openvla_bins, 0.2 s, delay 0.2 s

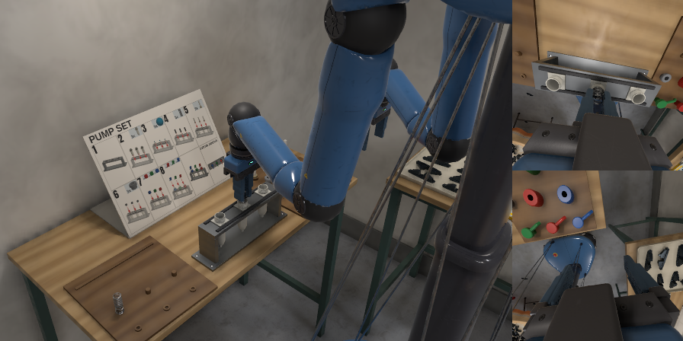R 345 -95 1476, -2 83 55, 65 -41 64, 94. L -35 60 1288, -3 83 55, 66 -40 64, 19. Base. Camera 1710, 2 -83 -55

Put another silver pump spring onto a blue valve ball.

128 128 128 128 128 128 255 128 130 130 128 128 128 40 128 128 128
